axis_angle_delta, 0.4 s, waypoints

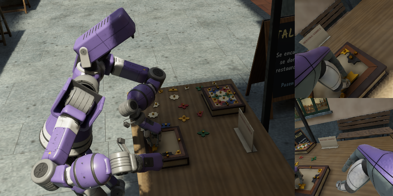R 336 -346 212, -5 71 -70, 100 6 0, 15, tips 15 26 124, 15 68 125, 6 44 74, -10 40 66. L 324 -74 76, 0 0 -100, -100 9 0, 1, tips 16 -35 124, 16 -57 125, 7 -45 63, -10 -43 55. Base. Camera 438 -1413 1135, -8 85 -51, 100 4 -9

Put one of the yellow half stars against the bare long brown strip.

right position: 0.0 0.0 0.0; gripper: 1.4; thumb: 0.0 0.0 0.0; index: 0.0 0.0 0.0; middle: 0.0 0.0 0.0; ring: 0.0 0.0 0.0
left position: 0.0 0.0 -0.4; gripper: 0.0; thumb: 0.1 -0.9 -0.3; index: 0.1 0.9 -0.3; middle: 0.0 0.0 0.0; ring: 0.0 0.0 0.0
base: 0.0 0.0 0.0
